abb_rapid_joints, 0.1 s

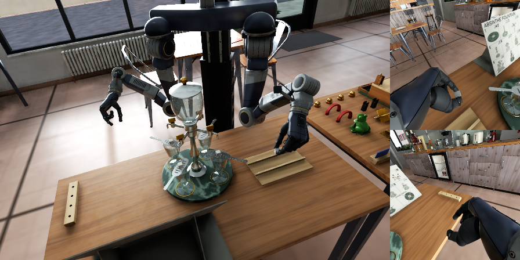R joints 25 4 55 119 54 -104 -2, 317 -396 179, 46 54 -71, 77 -64 1, 16, tips 15 25 124, 15 69 126, 6 43 74, -10 40 66, -22 39 59. L joints 7 16 42 121 31 -107 -6, 405 316 187, 15 -44 -88, -95 -31 -1, 4, tips 15 -32 124, 16 -59 125, 7 -44 65, -10 -42 58, -22 -41 52. Torso joints 540. Base. Camera 1052 255 765, -75 -27 -61, -27 96 -10
T_ROB_R: MoveAbsJ [25.1,4.4,55.3,119.4,54.0,-103.8,-2.5], vmax, fine, tool0;
T_ROB_R: g_MoveTo 16.1;
T_ROB_R: Set_thumb [15.2,25.1,124.3];
T_ROB_R: Set_index [15.0,68.8,125.6];
T_ROB_R: Set_middle [6.1,43.5,74.1];
T_ROB_R: Set_ring [-9.8,40.3,66.0];
T_ROB_R: Set_little [-21.7,39.4,59.2];
T_ROB_L: MoveAbsJ [6.9,16.2,41.8,120.6,30.5,-107.0,-6.4], vmax, fine, tool0;
T_ROB_L: g_MoveTo 4.2;
T_ROB_L: Set_thumb [15.2,-32.4,124.5];
T_ROB_L: Set_index [15.7,-58.8,125.3];
T_ROB_L: Set_middle [6.9,-44.4,65.0];
T_ROB_L: Set_ring [-9.9,-41.8,57.8];
T_ROB_L: Set_little [-21.8,-41.4,52.3];
Set_torso [539.7];
Set_base [0.0,0.0,0.0];

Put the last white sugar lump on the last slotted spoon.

T_ROB_R: MoveAbsJ [25.7,4.5,55.8,119.3,54.5,-104.5,-2.9], vmax, fine, tool0;
T_ROB_R: g_MoveTo 15.3;
T_ROB_R: Set_thumb [15.2,24.5,124.5];
T_ROB_R: Set_index [15.0,68.6,125.6];
T_ROB_R: Set_middle [5.8,43.2,73.8];
T_ROB_R: Set_ring [-9.8,40.3,66.1];
T_ROB_R: Set_little [-21.3,39.5,58.8];
T_ROB_L: MoveAbsJ [7.0,15.9,42.0,121.3,31.0,-107.4,-6.3], vmax, fine, tool0;
T_ROB_L: g_MoveTo 0.0;
T_ROB_L: Set_thumb [15.2,-40.4,122.5];
T_ROB_L: Set_index [16.6,-51.1,122.8];
T_ROB_L: Set_middle [6.8,-44.3,65.0];
T_ROB_L: Set_ring [-9.9,-42.0,57.7];
T_ROB_L: Set_little [-21.5,-41.5,52.1];
Set_base [-12.2,-8.9,0.9];
